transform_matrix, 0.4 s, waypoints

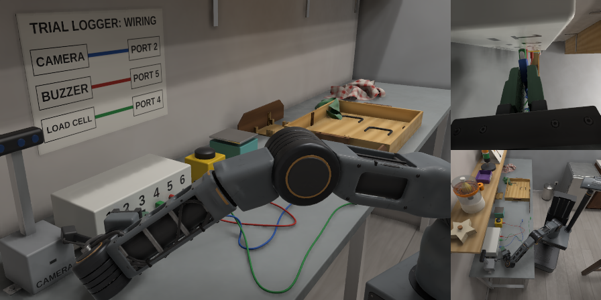R 468 -428 66, -65 -76 -11, -1 -13 99, 9. Base. Camera 753 266 481, -54 -77 -34, -81 58 0
matrix: 0.763 -0.008 -0.647 0.468 -0.642 -0.133 -0.755 -0.428 -0.080 0.991 -0.106 0.066; gripper: 0.009
base: 0.000 0.000 0.000

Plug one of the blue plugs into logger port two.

matrix: 0.767 -0.009 -0.642 0.469 -0.637 -0.130 -0.760 -0.436 -0.077 0.991 -0.105 0.051; gripper: 0.000
base: 0.000 0.000 -0.001
